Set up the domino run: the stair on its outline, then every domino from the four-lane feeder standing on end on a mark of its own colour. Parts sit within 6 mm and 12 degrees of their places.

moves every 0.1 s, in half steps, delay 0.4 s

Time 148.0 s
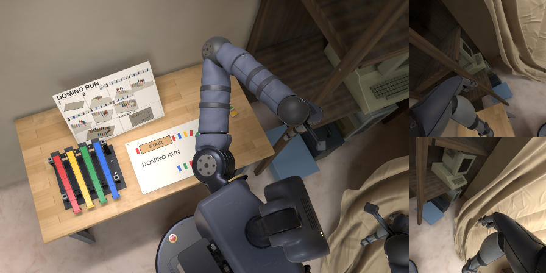C566 R647719286500600500583500555096t515488623i521606624m504606625r487607622l472604602e627667193 L599719359500600500417500445096t515512623i521394624m504394625r487393622l472396602e535697409

B517500500
B505500502
B500500509
B499500520
B500500532
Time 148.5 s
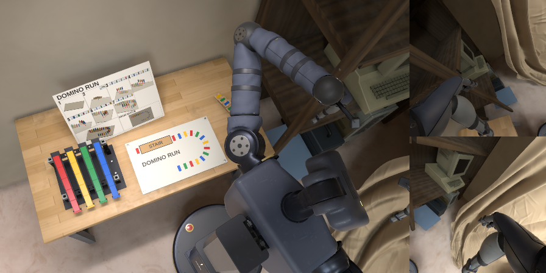C566 R667720300499600500583501555096t515488623i521606624m504606625r487607622l472604602e644667204 L619720373499600500417499445096t515512623i521394624m504394625r487393622l472396602e552697420

R505502507 L504502506 B500500543
B500500552
R498500504 B500500560
B500500567
L495498497 B500500572
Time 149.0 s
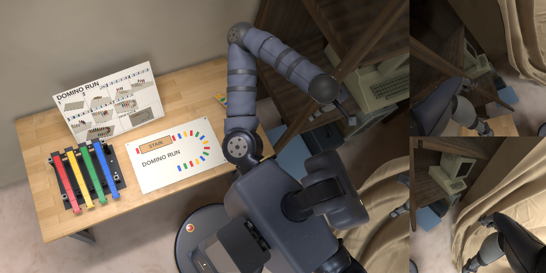C566 R665719305500600500579500561096t515488623i521606624m504606625r487607622l472604602e652667211 L611719375500600500421500439096t515512623i521394624m504394625r487393622l472396602e540697418

L497500501 B500500576
B500500578
B500500579
B500500577
B500500574
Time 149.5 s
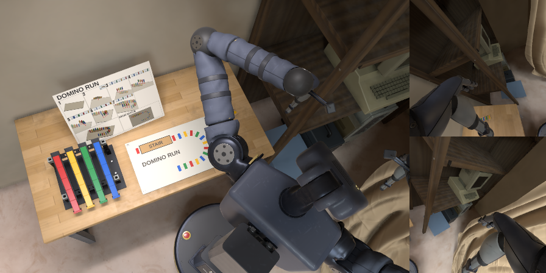C566 R657719329500600500562500578096t515488623i521606624m504606625r487607622l472604602e668667235 L588719383500600500438500422096t515512623i521394624m504394625r487393622l472396602e507697406

B500500570
B500500564
L503500499 B500500556
B500500548
B500500538
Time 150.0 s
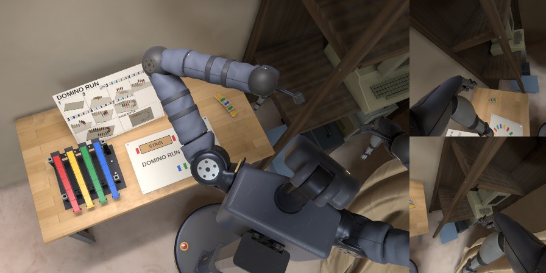C566 R642719353500600500537500593096t515488623i521606624m504606625r487607622l472604602e679667265 L560719385500600500463500407096t515512623i521394624m504394625r487393622l472396602e476697384

B500500527
B500500516
R504500497 L504500500
hold
hold
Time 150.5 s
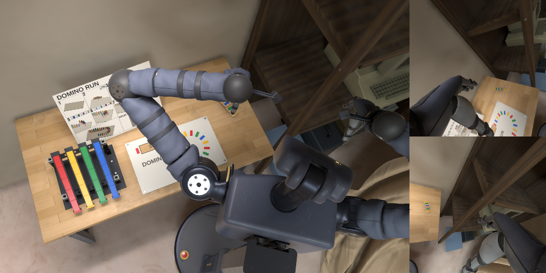C566 R628719365500600500519500598096t515488623i521606624m504606625r487607622l472604602e681667284 L542719382500600500481500402096t515512623i521394624m504394625r487393622l472396602e461697367

hold
hold
hold
hold
Li499500500m500510500r500504501
